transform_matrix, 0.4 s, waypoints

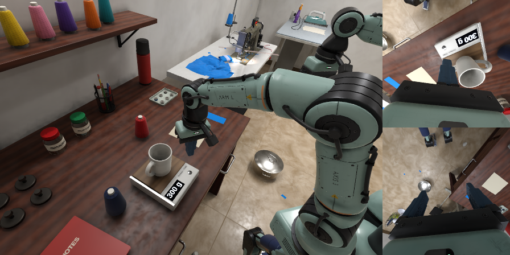R 295 40 327, 0 0 -100, 0 100 0, 94. L 240 452 167, 1 0 -100, -15 99 0, 0. Camera -159 594 662, 69 -24 -68, -24 -97 9
right matrix: -1.000 -0.001 0.000 0.295 -0.001 1.000 0.000 0.040 0.000 0.000 -1.000 0.327; gripper: 0.094
left matrix: -0.989 -0.148 0.005 0.240 -0.148 0.989 -0.004 0.452 -0.005 -0.005 -1.000 0.167; gripper: 0.000

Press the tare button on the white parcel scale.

right matrix: -1.000 0.000 0.000 0.295 0.000 1.000 0.000 0.040 0.000 0.000 -1.000 0.327
left matrix: -0.803 -0.596 0.005 0.236 -0.596 0.803 0.000 0.442 -0.004 -0.004 -1.000 0.110
